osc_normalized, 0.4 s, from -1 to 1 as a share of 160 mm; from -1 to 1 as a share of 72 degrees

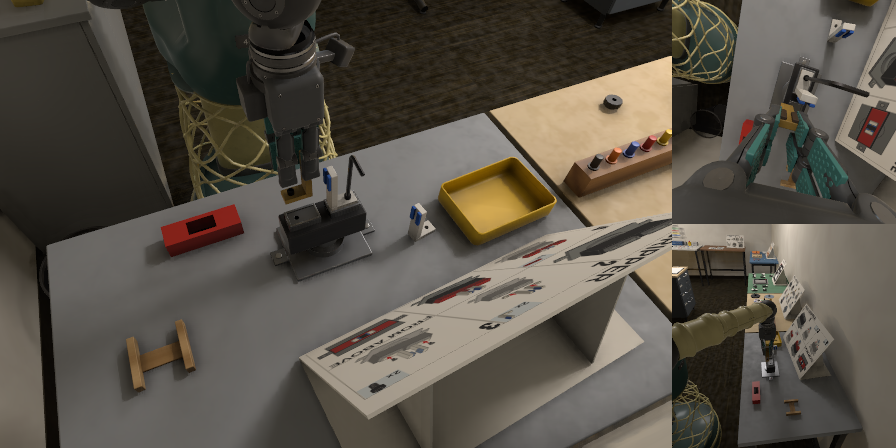R 672 -19 174, 0 0 -100, 100 10 0, 19. Camera 1069 -88 601, -55 17 -81, 30 96 0

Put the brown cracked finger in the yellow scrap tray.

[-0.205, 0.054, 0.016, 0.000, 0.000, 0.000, 1.00]
